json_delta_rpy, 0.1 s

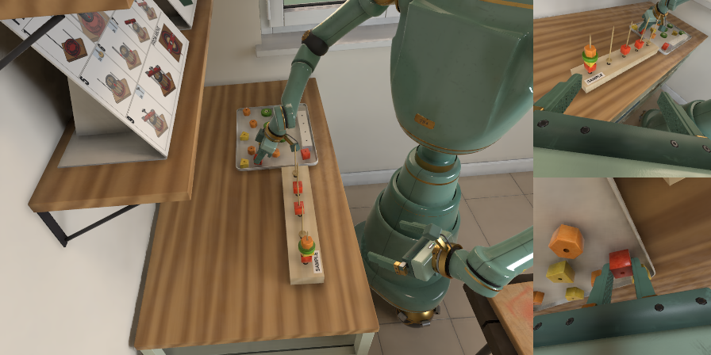R 415 -422 790, 29 -37 -88, 78 62 0, 27. L 486 162 972, 5 -89 -45, -100 -5 0, 110. Camera 986 400 1719, -41 -56 -72, -77 64 -6

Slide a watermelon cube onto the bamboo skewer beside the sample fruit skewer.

{"right": {"position": {"x": 0.0, "y": 0.4, "z": 2.0}, "grip": 0.22}}
